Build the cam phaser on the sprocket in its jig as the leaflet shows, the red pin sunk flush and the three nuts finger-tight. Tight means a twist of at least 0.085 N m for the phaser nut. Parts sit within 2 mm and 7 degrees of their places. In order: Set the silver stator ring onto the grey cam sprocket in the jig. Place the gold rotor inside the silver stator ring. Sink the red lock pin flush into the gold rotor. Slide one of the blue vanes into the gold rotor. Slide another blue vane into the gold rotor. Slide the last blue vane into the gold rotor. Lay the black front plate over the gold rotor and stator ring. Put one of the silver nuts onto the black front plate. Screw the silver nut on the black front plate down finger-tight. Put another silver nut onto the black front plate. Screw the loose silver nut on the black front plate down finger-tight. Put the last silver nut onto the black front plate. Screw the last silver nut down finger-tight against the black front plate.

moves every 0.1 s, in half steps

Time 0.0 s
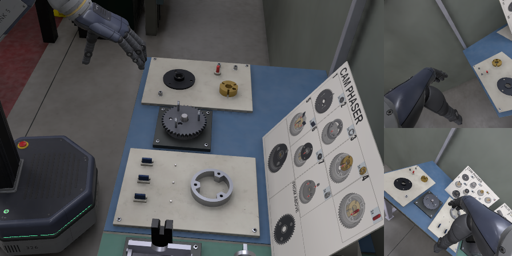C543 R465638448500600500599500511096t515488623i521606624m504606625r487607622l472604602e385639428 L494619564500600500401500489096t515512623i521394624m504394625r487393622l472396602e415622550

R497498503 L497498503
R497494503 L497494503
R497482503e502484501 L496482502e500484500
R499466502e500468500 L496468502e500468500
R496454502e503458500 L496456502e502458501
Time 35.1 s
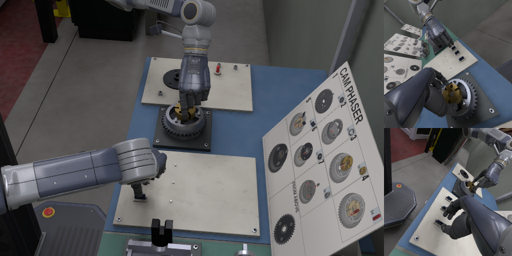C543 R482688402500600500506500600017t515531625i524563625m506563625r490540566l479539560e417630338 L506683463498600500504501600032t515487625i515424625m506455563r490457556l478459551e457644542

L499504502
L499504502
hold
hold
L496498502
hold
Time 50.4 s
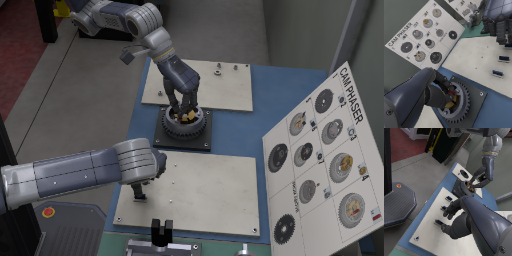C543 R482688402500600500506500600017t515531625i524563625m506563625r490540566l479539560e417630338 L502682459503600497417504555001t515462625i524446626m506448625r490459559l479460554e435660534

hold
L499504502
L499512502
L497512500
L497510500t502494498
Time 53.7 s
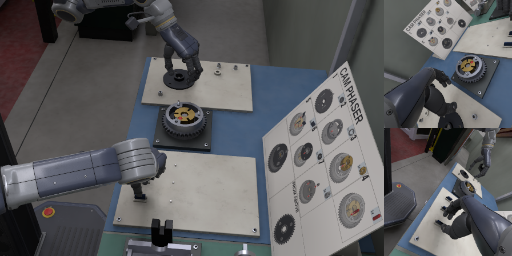C543 R482688402500600500506500600017t515531625i524563625m506563625r490540566l479539560e417630338 L501679494502600498416503554047t515484624i524422625m506422625r490460566l479461560e419657545

L498506602e464474541
L498506594
L498514575502498501500
L499526555
L498534533502500501500
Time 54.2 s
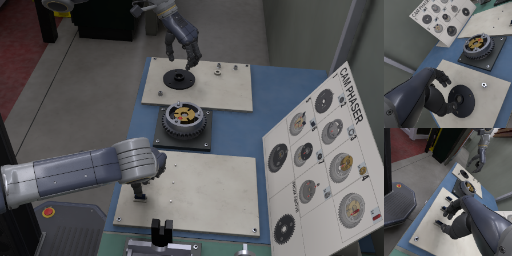C543 R482688402500600500506500600017t515531625i524563625m506563625r490540566l479539560e417630338 L501684515501600500416501554047t515484624i524422625m506422625r490460566l479461560e409653552

L499536513
L499526502
L497510500
L497502500
hold
hold
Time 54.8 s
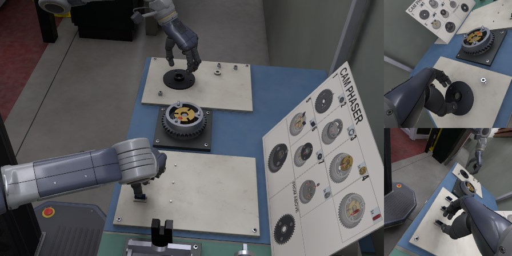C543 R482688402500600500506500600017t515531625i524563625m506563625r490540566l479539560e417630338 L501688516500600500416500554047t515484624i524422625m506422625r490460566l479461560e407654550

R496512502
R495524503
R496524502
R497520500
R497518500
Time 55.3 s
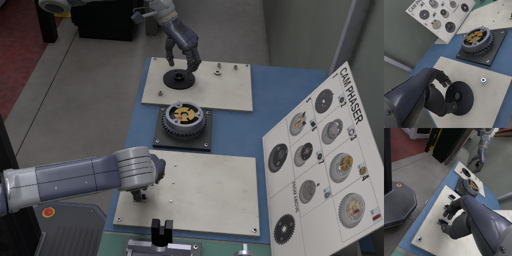C543 R481694402500600500506500600017t515531625i524563625m506563625r490540566l479539560e416633340 L501688516500600500416500554047t515484624i524422625m506422625r490460566l479461560e407654550

R499514502
hold
hold
Rt500505500i500497500m500496500
Rt500506500i500496500
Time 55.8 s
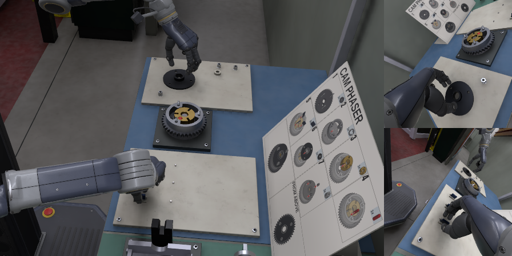C543 R481695402500600500506500600013t515533625i524561625m506561625r490540566l479539560e416634340 L501688516500600500416500554047t515484624i524422625m506422625r490460566l479461560e407654551

Rt500506500i500496500m500495500
Rt500505500i500495500m500495500
Rt500505500i500495500m500495500
Rt500505500i500495500m500495500
Rt500501500i500495500m500501500
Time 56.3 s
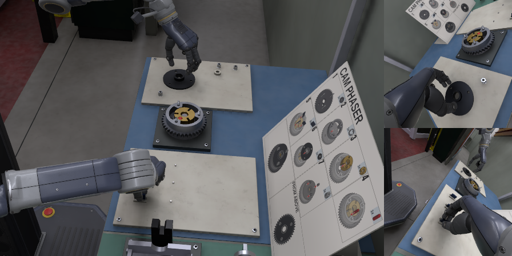C543 R481695402500600500506500600002t515538625i524555626m506555626r490540566l479539560e416634340 L501688516500600500416500554047t515484624i524422625m506422625r490460566l479461560e407654551

R498500499t501507498i499498499m500498499
Rt501513495i499496498m500496497r500500497l500500498
Rt502518493i498495497m499493497
Rt502516494i499493497l501500497
Ri498492497m499492497r500500497l501501497
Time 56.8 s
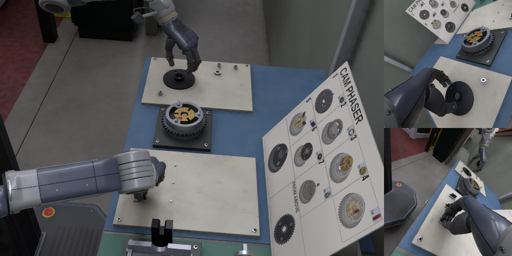C543 R481695402500600500506500600000t515540624i524556625m506556625r491540563l479539557e416634340 L501688516500600500416500554047t515484624i524422625m506422625r490460566l479461560e407654551

hold
Rr499500497l500500498
Rr499500497l500500498
R497498500
R497486500r500501497l500501498
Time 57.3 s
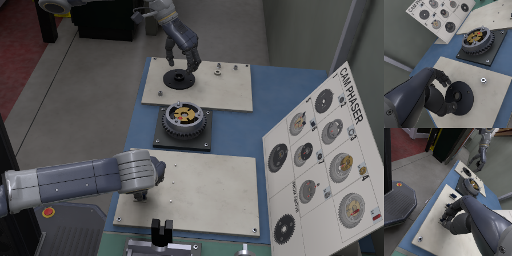C543 R481695402500600500506500600000t515540624i523555625m506555625r490540559l479540554e416634340 L501688516500600500416500554047t515484624i524422625m506422625r490460566l479461560e407654550

R499472502e508484491
R497460503
R500454506r500501499l500501498
R504446517
R506444532
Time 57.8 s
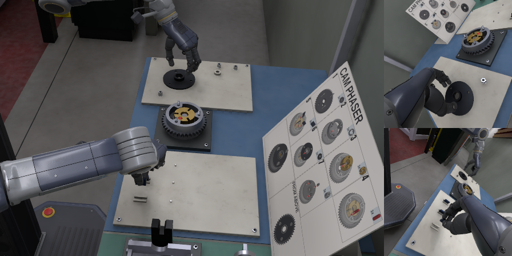C543 R482683405500600500506500600000t515540624i523555625m506555625r490542557l478542551e418629338 L501688516500600500416500554047t515484624i524422625m506422625r490460566l479461560e407654551

R513448552t501515494r500501499
R519458570e568484507
R523476586500498500500
R525494596
R525500596
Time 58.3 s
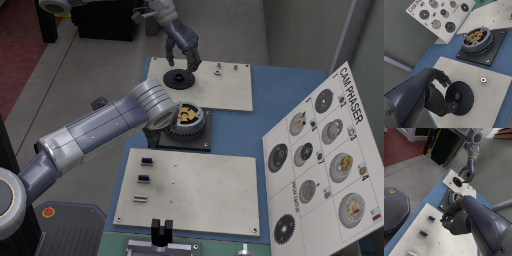C543 R488676427500600500505500600000t515540624i523555625m506555625r490542556l478542551e437627342 L501688516500600500416500554047t515484624i524422625m506422625r490460566l479461560e407654551

R523500592e578502544
R521500585e571498546
R519502578e564498548
R519502572
R517500565
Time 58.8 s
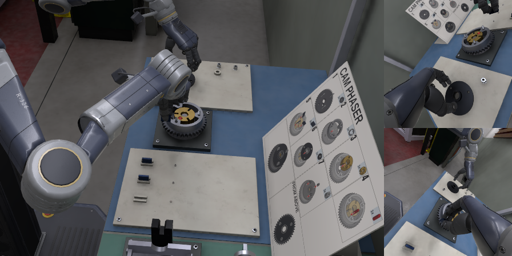C543 R494676450500600500505500600000t515540624i523555625m506555625r490542556l478542551e456627355 L501688516500600500416500554047t515484624i524422625m506422625r490460566l479461560e407654550

R515500559
R513500554
R510504546
R508510536
R506516524e513502522
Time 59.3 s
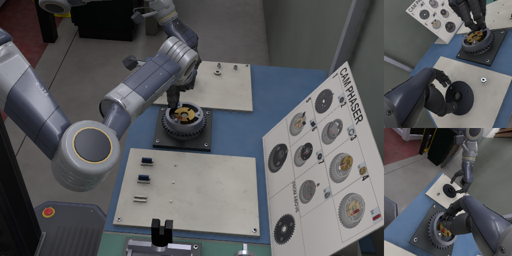C543 R498678463500600500505500600000t515540624i523555625m506555625r490542556l478542551e465628367 L501688516500600500416500554047t515484624i524422625m506422625r490460566l479461560e407654550

R501522511e505504512
R499522502
R497518500
R497510497
hold
